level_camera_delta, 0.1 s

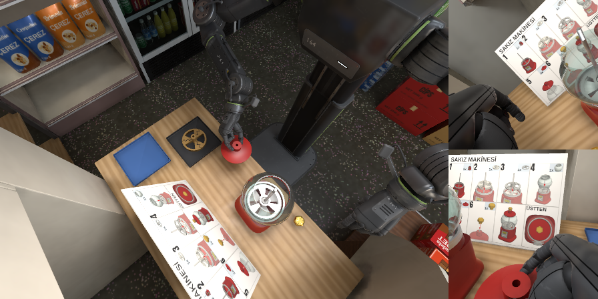R 38 675 312, 37 76 -53, -82 0 -57, 15, tips 12 20 104, 13 58 105, 6 37 54, -8 34 49, -18 33 44. L 289 515 57, 0 100 0, 76 0 64, 35, tips 13 -6 105, 13 -72 106, 5 -36 63, -8 -33 55, -18 -33 50. Base. Camera 1667, -1 92 40, 100 1 0

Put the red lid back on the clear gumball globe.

R506435488500495500485t503519494i502482494m500501500r500501499l500501499 L500500500500500500501t500500500i500500500m500500500r500500501l500500500 B500500500
